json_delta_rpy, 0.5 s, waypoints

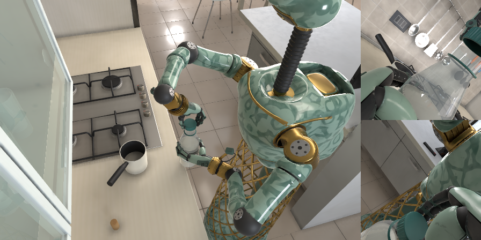R 312 -58 252, 3 1 -100, -99 -17 -3, 37, tips 12 13 104, 17 63 105, 3 62 106. L 313 -66 139, 9 -100 0, -100 -9 0, 62, tips 12 -2 104, 18 -77 105, 3 -77 105. Camera 491 481 910, -17 -64 -75, -97 26 0

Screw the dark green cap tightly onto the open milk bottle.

{"right": {"position": {"x": -5.8, "y": 0.0, "z": -6.6}, "rotation": {"roll": 0.4, "pitch": -6.3, "yaw": 0.0}, "grip": 0.28, "thumb": {"thumb_x": 0.8, "thumb_y": 14.2, "thumb_z": -2.1}, "index": {"index_x": -0.4, "index_y": -9.3, "index_z": -1.7}, "middle": {"middle_x": 0.3, "middle_y": -4.5, "middle_z": -1.0}}, "left": {"position": {"x": 0.0, "y": 0.2, "z": 0.5}, "rotation": {"roll": 0.1, "pitch": 0.0, "yaw": 0.1}, "grip": 0.59, "thumb": {"thumb_x": 3.9, "thumb_y": -30.1, "thumb_z": -3.1}, "index": {"index_x": -0.4, "index_y": 19.1, "index_z": -0.1}, "middle": {"middle_x": 0.5, "middle_y": 10.8, "middle_z": -1.1}}}
